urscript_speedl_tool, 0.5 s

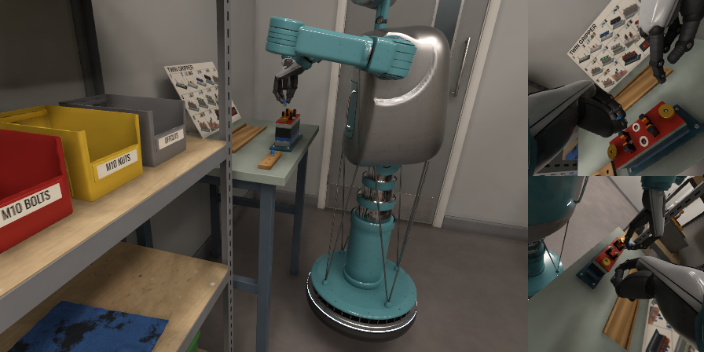R 107 197 1414, 3 99 11, -29 12 -95, 0, tips 32 78 95, 29 110 121, 6 40 64. L 84 195 1244, 0 100 0, 96 0 -28, 3, tips 16 -36 124, 24 -53 125, 6 -55 126. Base. Camera 1210, 1 37 93, 100 -3 0

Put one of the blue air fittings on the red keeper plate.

speedl(in_tool([0.000, 0.000, 0.000, 0.00, 0.00, 0.00]), a=5) # right
rq_move(255) # right
set_thumb([0.000, 0.000, 0.000]) # right
set_index([0.000, 0.000, 0.000]) # right
set_middle([0.000, 0.000, 0.000]) # right
speedl(in_tool([0.002, 0.001, 0.006, 0.00, 0.00, 0.00]), a=5) # left
rq_move(255) # left
set_thumb([0.000, 0.007, 0.002]) # left
set_index([0.002, -0.004, 0.001]) # left
set_middle([0.001, -0.002, 0.002]) # left
set_base([0.000, 0.000, 0.000])
